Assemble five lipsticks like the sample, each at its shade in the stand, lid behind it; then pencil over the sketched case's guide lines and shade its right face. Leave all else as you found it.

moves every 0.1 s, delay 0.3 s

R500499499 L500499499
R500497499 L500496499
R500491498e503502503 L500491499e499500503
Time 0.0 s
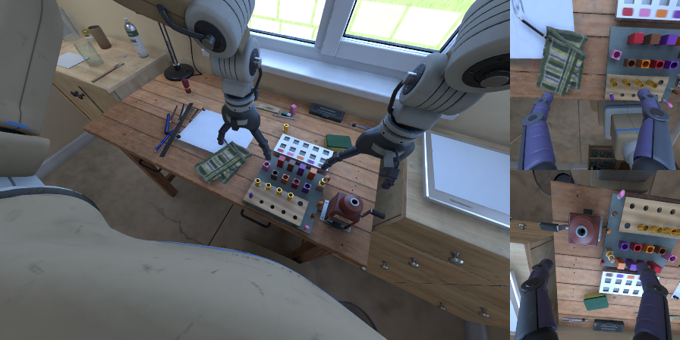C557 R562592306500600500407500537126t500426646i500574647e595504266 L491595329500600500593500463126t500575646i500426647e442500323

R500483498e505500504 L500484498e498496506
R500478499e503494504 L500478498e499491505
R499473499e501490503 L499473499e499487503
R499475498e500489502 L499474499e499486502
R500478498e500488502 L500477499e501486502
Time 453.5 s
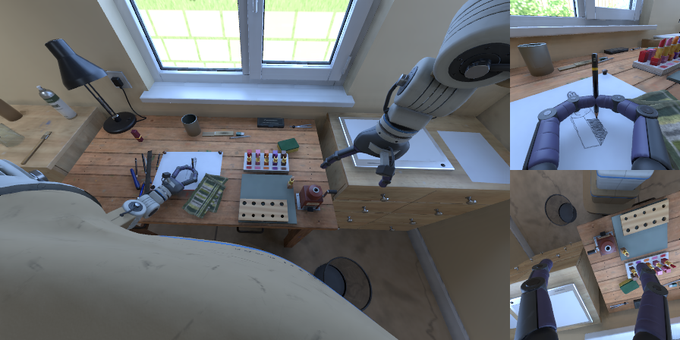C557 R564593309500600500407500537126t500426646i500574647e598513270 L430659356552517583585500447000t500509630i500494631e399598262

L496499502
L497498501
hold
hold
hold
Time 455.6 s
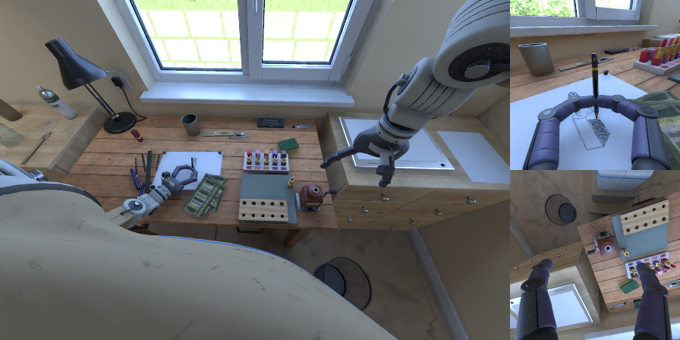C557 R564593309500600500407500537126t500426646i500574647e598513270 L429659357553517583585500447000t500509630i500494631e399598263

L498498501
L502498498
L505499496
L506499495
L507498495
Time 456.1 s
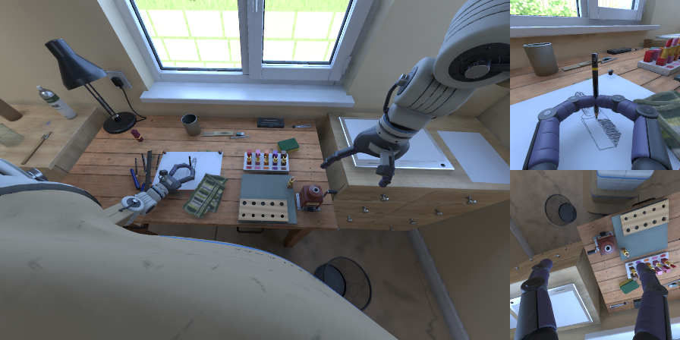C557 R564593309500600500407500537126t500426646i500574647e598513270 L427659358553517583585500447000t500509630i500494631e399597265

L507498495
L506499496
L505499496
hold
L499499500
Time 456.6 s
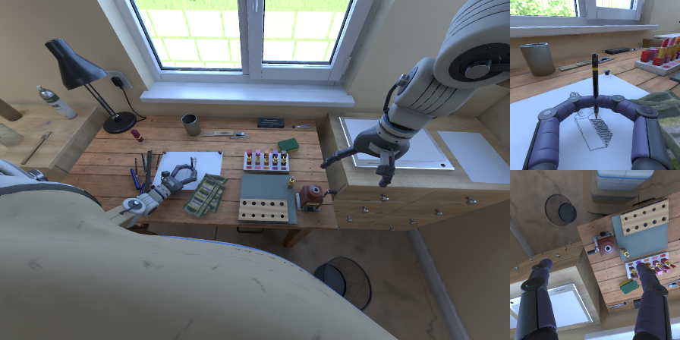C557 R564593308500600500407500537126t500426646i500574647e598513270 L430659357552518583585500447000t500509630i500494631e400598263

L496499502
L495498503
L494498503
L494499503
L495499502
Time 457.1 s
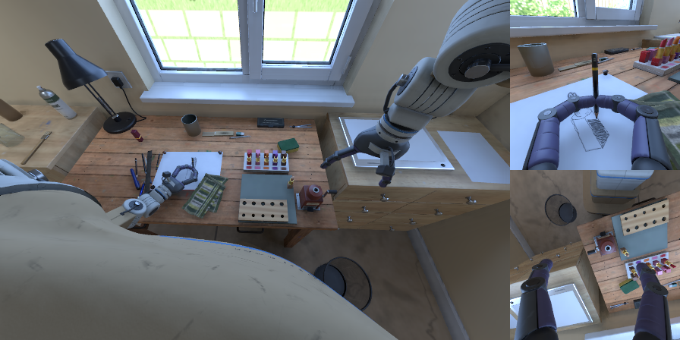C557 R564593309500600500407500537126t500426646i500574647e598513270 L430659357553517583585500447000t500509630i500494631e400598263

L495498502
hold
L502499499
L506499496
L507498495
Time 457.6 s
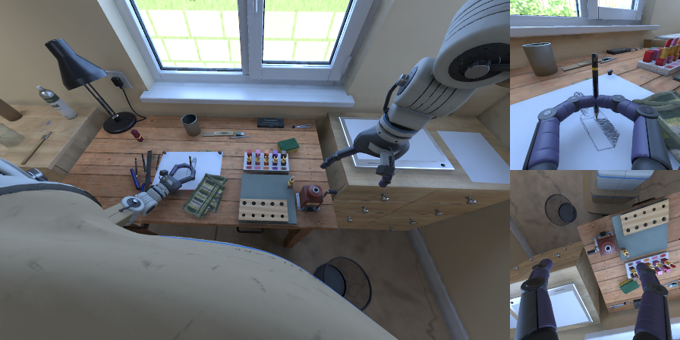C557 R564593308500600500407500537126t500426646i500574647e598513270 L427659358553517583585500447000t500509630i500494631e399597265

L506499495
L506499496
L506499495
L506499495
hold
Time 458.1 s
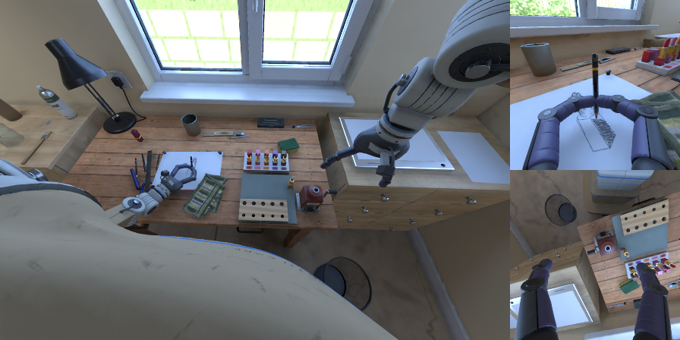C557 R564593308500600500407500537126t500426646i500574647e598513270 L429659358552517583585500447000t500509630i500493631e400598264

L500498500
L496499502
L495499502
L495499502
L494498503
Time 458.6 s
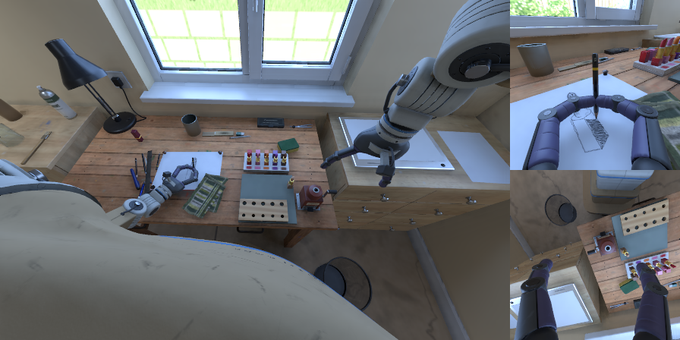C557 R564593308500600500407500537126t500426646i500574647e598513270 L431659357552517583585500447000t500509630i500494631e400598263

L494498503
L495499502
L497499501
hold
hold
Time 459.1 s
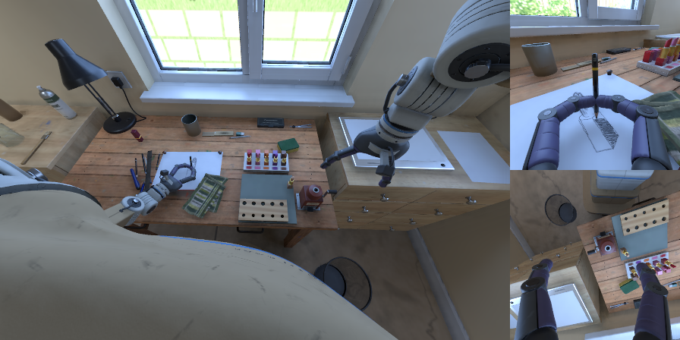C557 R564593309500600500407500537126t500426646i500574647e598513270 L427659359553517583585500447000t500509630i500494631e399597265

hold
L501499498
L504498497
L505498496
L506499496
L506499496
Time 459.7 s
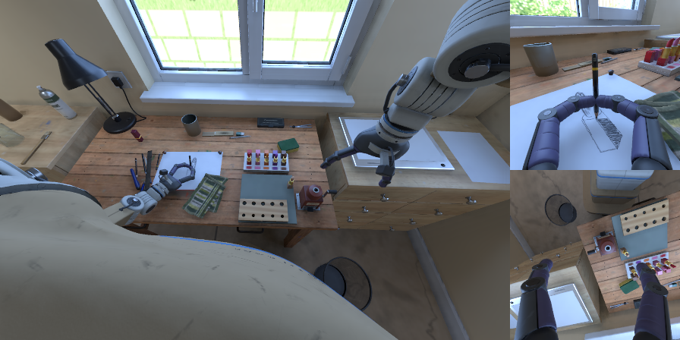C557 R564593309500600500407500537126t500426646i500574647e598512270 L427659359552517583585500447000t500509630i500493631e399597266

L506498495
L506498495
L506499496
hold
L499499500
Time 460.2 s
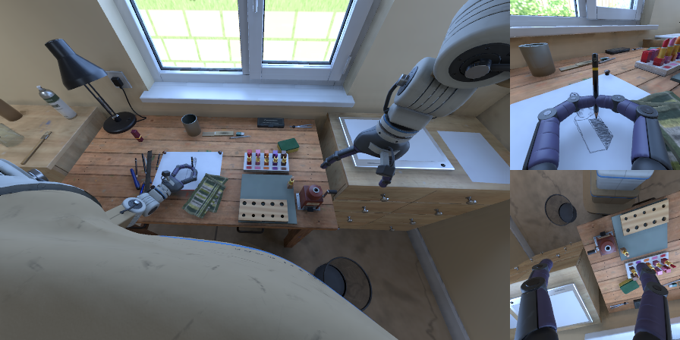C557 R564593308500600500407500537126t500426646i500574647e598513270 L430659357552517583585500447000t500509630i500493631e400598263

L496499502
L494499503
L494498503
L494498503
L494499503
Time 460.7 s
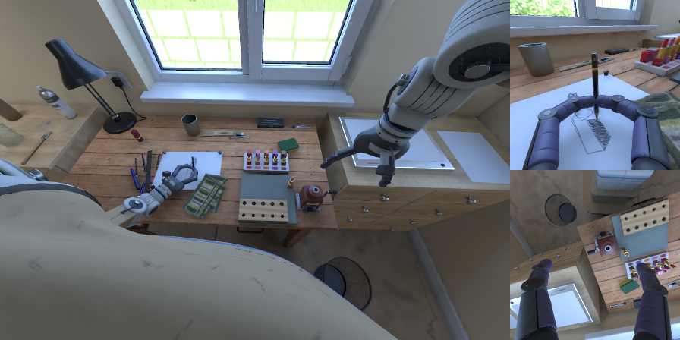C557 R564593309500600500407500537126t500426646i500574647e598513270 L430659357553517583585500447000t500509630i500494631e400598264

L495498502
hold
L502499498
L505499497
L507498495
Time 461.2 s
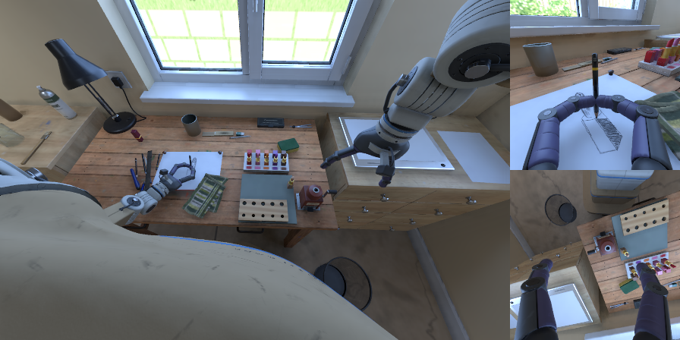C557 R564593308500600500407500537126t500426646i500574647e598512270 L427659359553517583585500447000t500509630i500494631e399597266

L507498495
L506499495
L505499496
L506499496
L504498497
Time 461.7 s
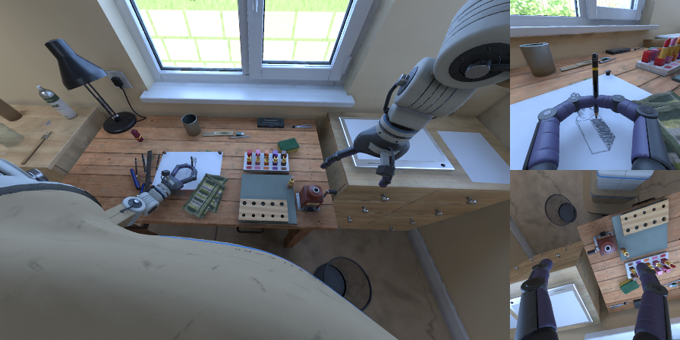C557 R564593308500600500407500537126t500426646i500574647e598513270 L429659358552517583585500447000t500509630i500494631e400598264

L499498499
L496499502
L495499503
L495498503
L495499502
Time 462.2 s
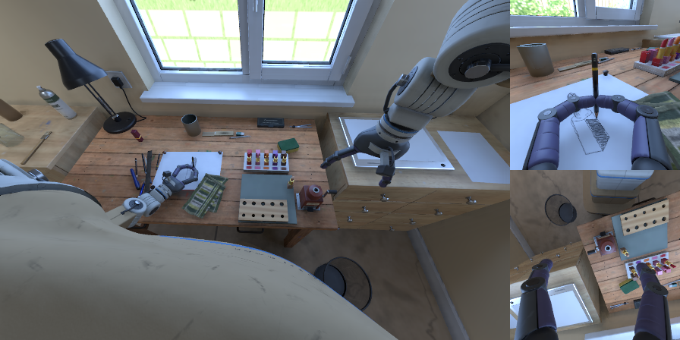C557 R564593308500600500407500537126t500426646i500574647e598513270 L430659357552517583585500447000t500509630i500494631e400598263

L495499502
L495498502
hold
L502499499
L506499497
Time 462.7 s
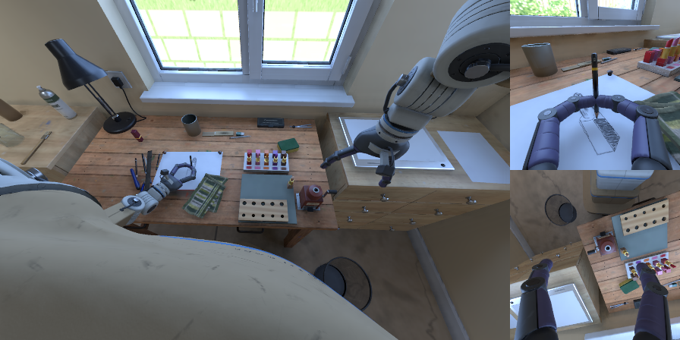C557 R564593308500600500407500537126t500426646i500574647e598512270 L428659359552517583585500447000t500509630i500494631e400598265

L507498495
L506498495
L505499495
L505499496
L506499496
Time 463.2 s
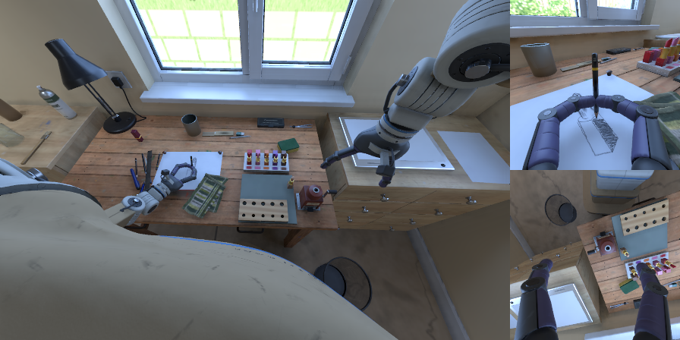C557 R564593308500600500407500537126t500426646i500574647e598513270 L429659358552518583585500447000t500509630i500494631e400598265

L504498497
L500498500
L496499502
L495499502
L495498502
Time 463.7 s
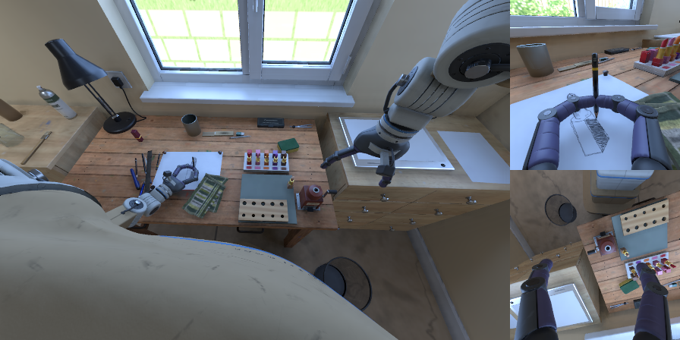C557 R564593308500600500407500537126t500426646i500574647e598513270 L431659357552517583585500447000t500509630i500494631e400598263

L495498502
L496499502
L497499501
L498498500
hold
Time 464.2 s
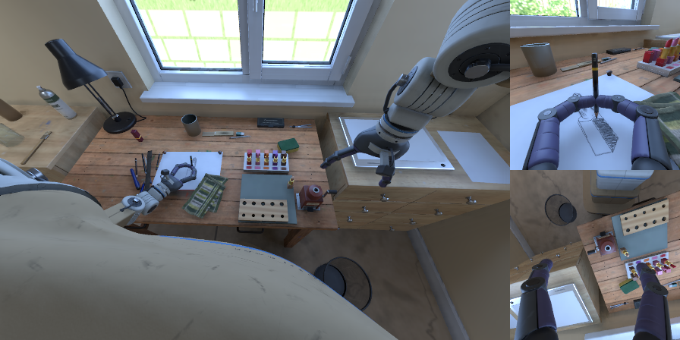C557 R564593309500600500407500537126t500426646i500574647e598513270 L428659359553517583585500447000t500509630i500494631e400598265

hold
hold
L502499498
L504499497
L506498496
L507499495
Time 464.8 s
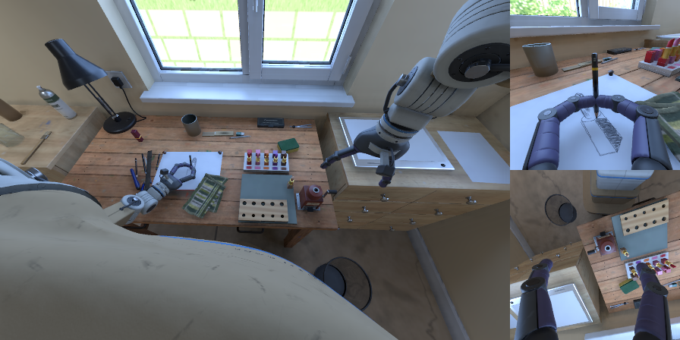C557 R564593308500600500407500537126t500426646i500574647e598512270 L427659359552517583585500447000t500509630i500494631e400598266

L507499495
L506498495
L503499497
L499499500
L496499502
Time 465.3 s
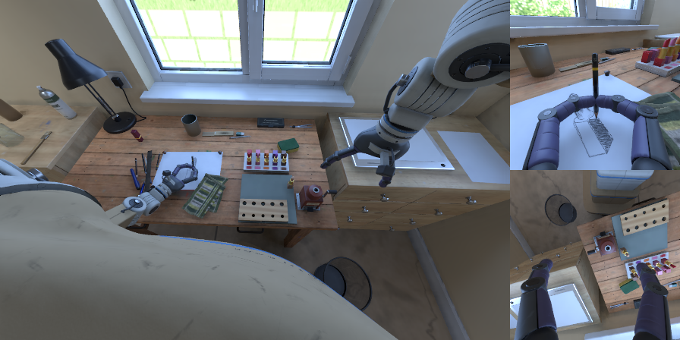C557 R564593308500600500407500537126t500426646i500574647e598512270 L430659358552517583585500447000t500509630i500493631e400598264

L494498503
L494498504t500485488i500520486
L494499504
L497498501
L502498498
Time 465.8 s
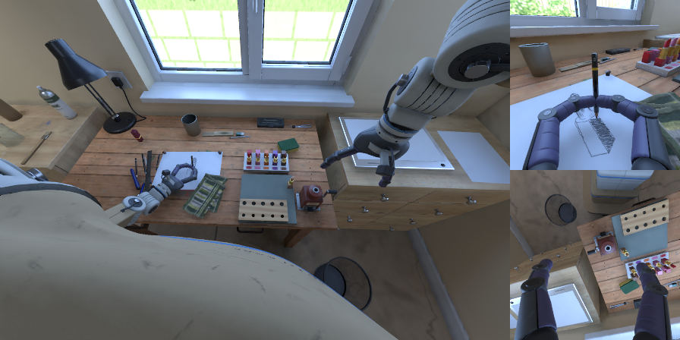C557 R564593309500600500407500537126t500426646i500574647e598513270 L429659359553517583585500447000t500509630i500494631e400598265

L505498496
L506499495
L506499495
L507499495
L504499497
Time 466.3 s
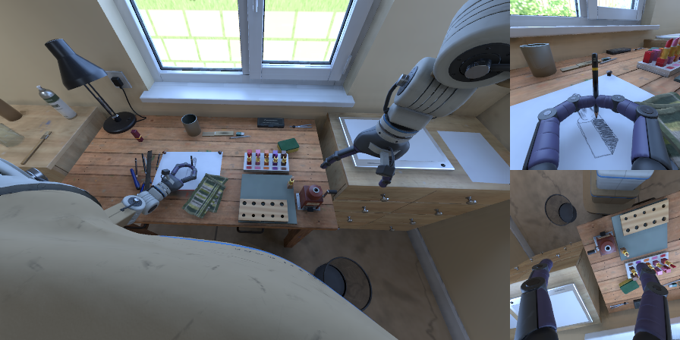C557 R564593308500600500407500537126t500426646i500574647e598512270 L429659359552517583585500447000t500509630i500493631e400598265

L500499500
L497499502
L495498503
L494498503
L494499502
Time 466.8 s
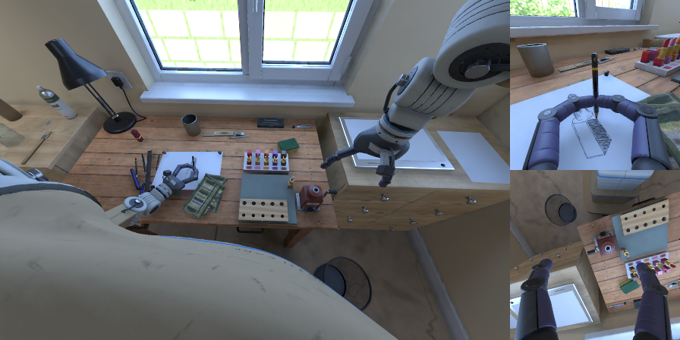C557 R564593308500600500407500537126t500426646i500574647e598513270 L430659358552517583585500447000t500509630i500494631e401598264

L498499500
L502498498
L505498497
L506499496
L506499496
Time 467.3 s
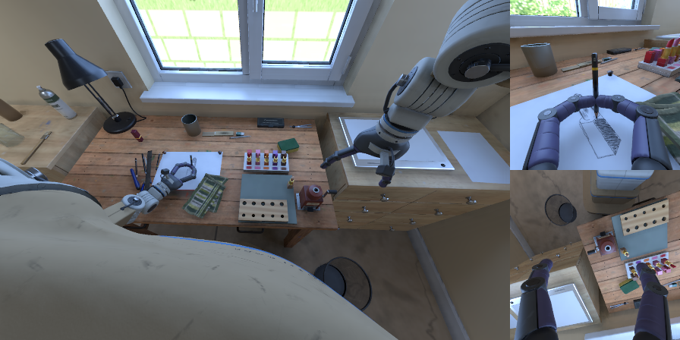C557 R564593308500600500407500537126t500426646i500574647e598512270 L428659359553517583585500447000t500509630i500493631e400598266

L506498495
L503499497
L499499500
L497499502
L496498502
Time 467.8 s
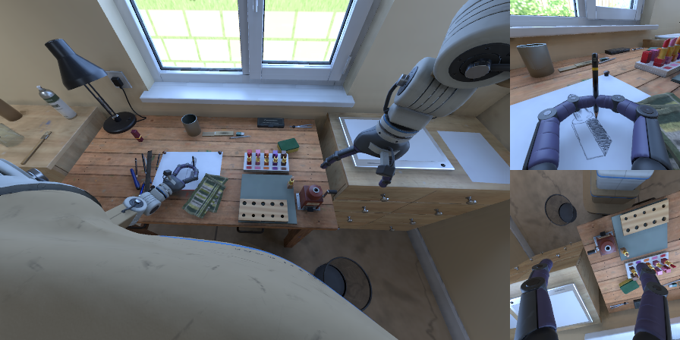C557 R564593308500600500407500537126t500426646i500574647e598512270 L431659358552518583585500447000t500509630i500493631e401598264

L495498502
L495499502
hold
L502498498
L504498497
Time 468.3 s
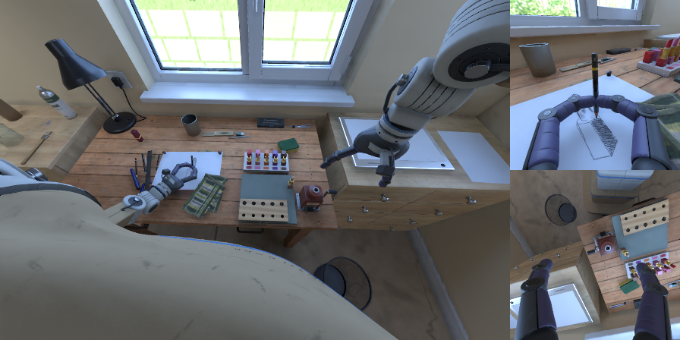C557 R564593309500600500407500537126t500426646i500574647e598513270 L429659359552517583585500447000t500509630i500493631e400598265

L505499497
L505499496
L505498495
L503498497
L499499501
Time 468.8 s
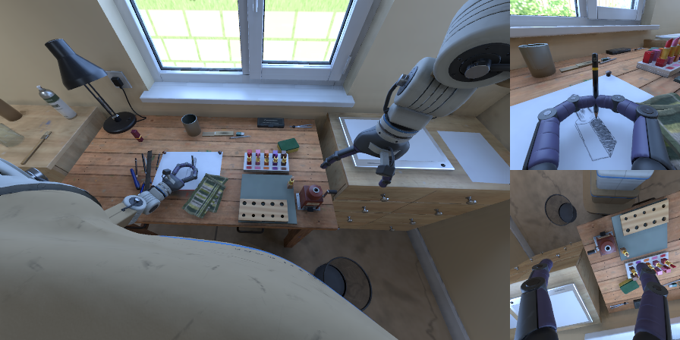C557 R564593308500600500407500537126t500426646i500574647e598512270 L430659359552517583585500447000t500509630i500493631e401598265

L496499503
L495499502
L496498501
hold
hold
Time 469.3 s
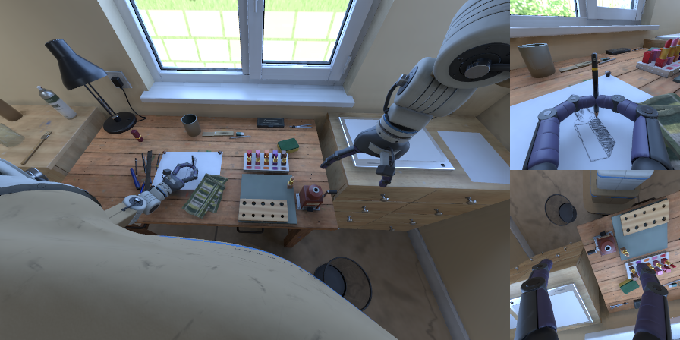C557 R564593309500600500407500537126t500426646i500574647e598513270 L430659359553517583585500447000t500509630i500494631e401598265

hold
L501499499
L502499499
L503499498
L505499496
L506499496
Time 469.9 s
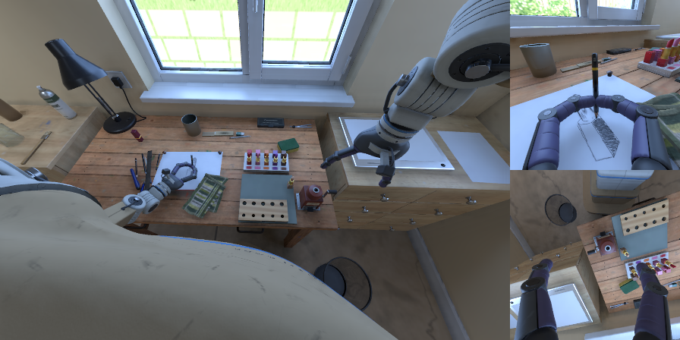C557 R564593308500600500407500537126t500426646i500574647e598512270 L429659360552517583585500447000t500509630i500493631e401598266

hold
L500498499
L497498500
L496499502
hold
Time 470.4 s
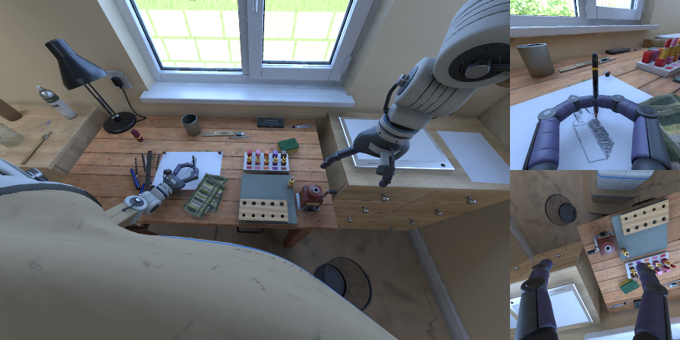C557 R564593308500600500407500537126t500426646i500574647e598513270 L431659359552517583585500447000t500509630i500493631e401598265

L501498499
L504498497
L505499496
hold
L501498499
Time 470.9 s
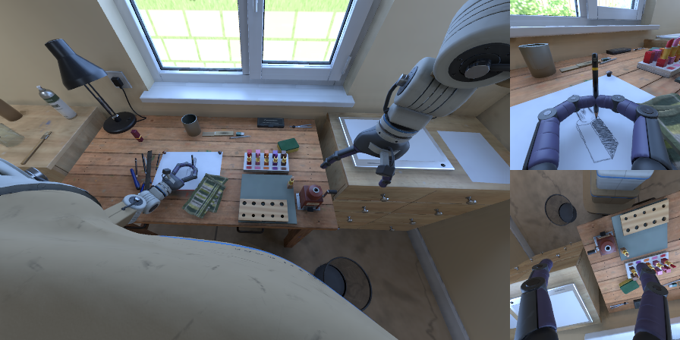C557 R564593308500600500407500537126t500426646i500574647e598513270 L430659360552518583585500447000t500509630i500493631e401598266

L499498501
L497499502
hold
L501498499
L503498498
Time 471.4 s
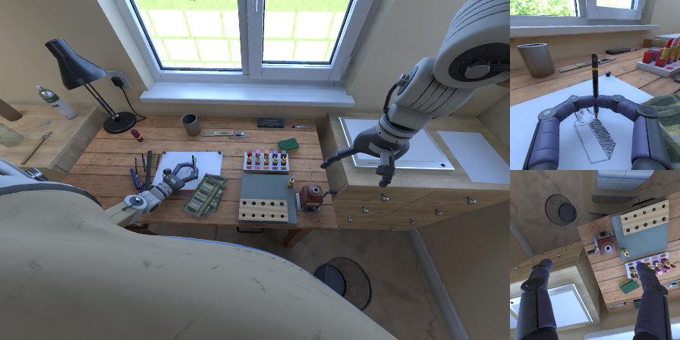C557 R564593308500600500407500537126t500426646i500574647e598513270 L430659360553517583585500447000t500509630i500493631e401598265

L504499497
hold
L501498499
L499498500
L498499501
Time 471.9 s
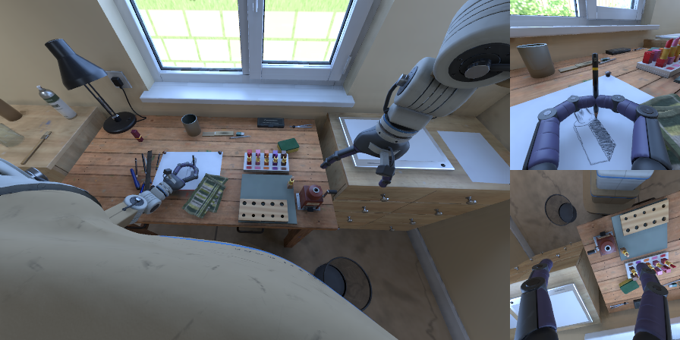C557 R564593308500600500407500537126t500426646i500574647e598512270 L431659360552517583585500447000t500509630i500493631e401598265

hold
L500498499
L502498498
L503499498
hold
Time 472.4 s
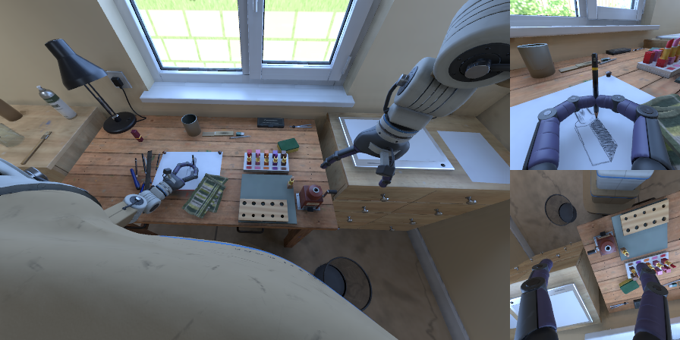C557 R564593308500600500407500537126t500426646i500574647e598512270 L430659360553517583585500447000t500509630i500493631e401598266

L501498499
L500498500
L499499500
L499499500
L500498499
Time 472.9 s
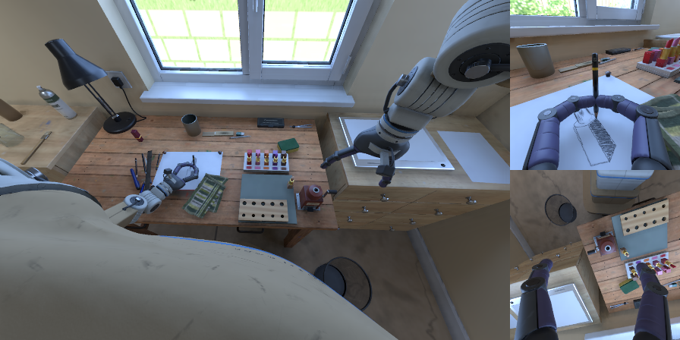C557 R564593308500600500407500537126t500426646i500574647e598512270 L431659360552518583585500447000t500509630i500493631e401598265

L501498499
L502499498
hold
hold
hold
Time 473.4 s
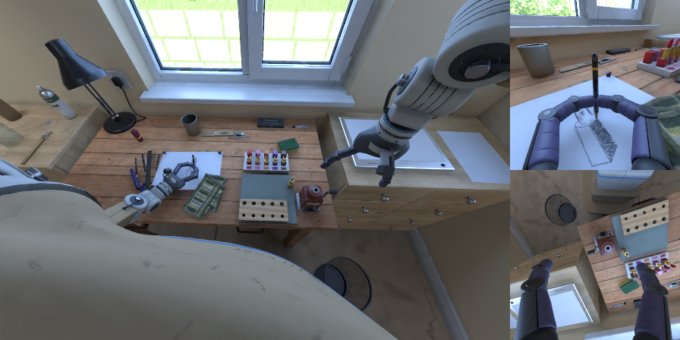C557 R564593308500600500407500537126t500426646i500574647e598513270 L430659360552518583585500447000t500509630i500493631e401598266

hold
L500499499
L499498498
L498499498
L497499498
L496499498
L496499498
L497499498
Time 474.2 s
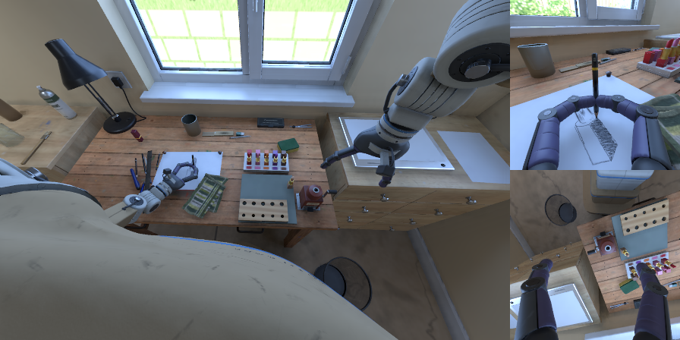C557 R564593308500600500407500537126t500426646i500574647e598513270 L430659360553517583585500447000t500509630i500494631e401598266

L497499498
L496499498
L496499498
L497498498
L498498498
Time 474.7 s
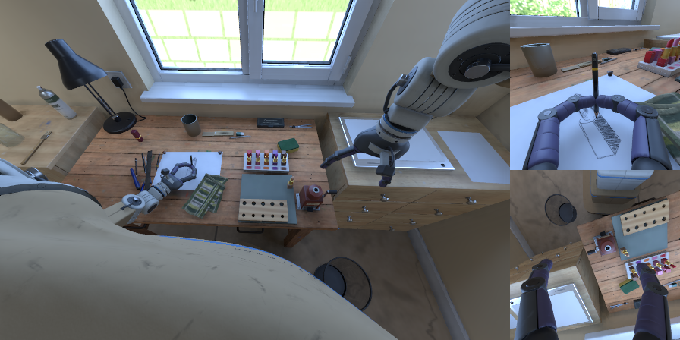C557 R564593308500600500407500537126t500426646i500574647e598512270 L428659360553517583585500447000t500509630i500493631e400598266

hold
hold
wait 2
L501499498
hold
L501499497
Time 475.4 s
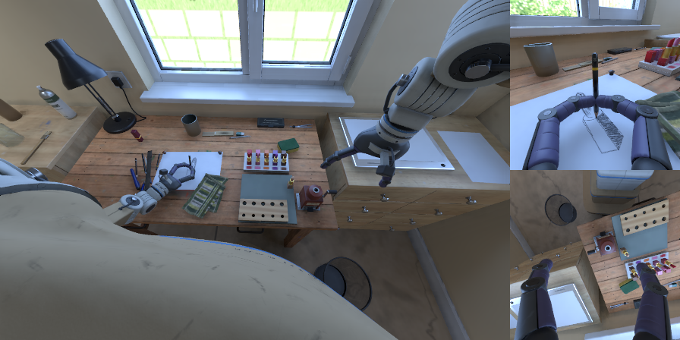C557 R564593308500600500407500537126t500426646i500574647e598512270 L427659359552517583585500447000t500509630i500493631e400598266

L501500496
L501499495
L500499494
L500499494
L500499495
L500499495
L500499495
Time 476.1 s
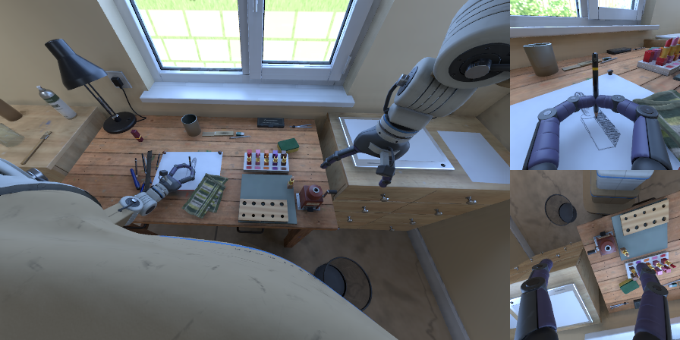C557 R564593308500600500407500537126t500426646i500574647e598513270 L427659358553517583585500447000t500509630i500493631e400598265

L500499495
L500499495
L500499494
L500499494
L500499495
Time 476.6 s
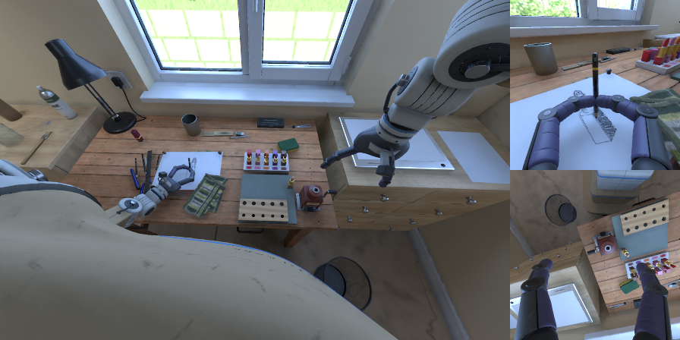C557 R564593308500600500407500537126t500426646i500574647e598513270 L427659356552517583585500447000t500509630i500493631e399597263

L500499495
L500499495
L500499495
L500499495
L500499495
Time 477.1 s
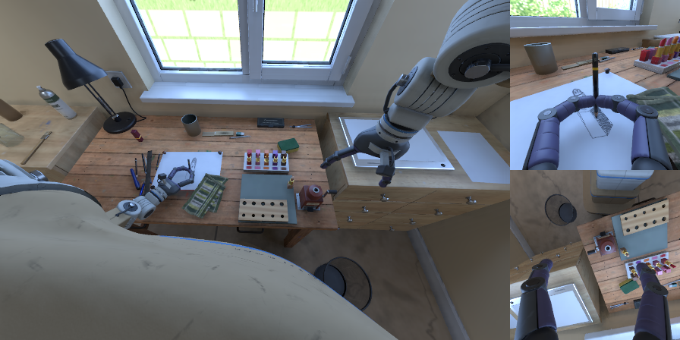C557 R564593308500600500407500537126t500426646i500574647e598513270 L427659354552517583585500447000t500509630i500493631e399597261

L500499495
L501499495
L501499495
L500499495
L500499494
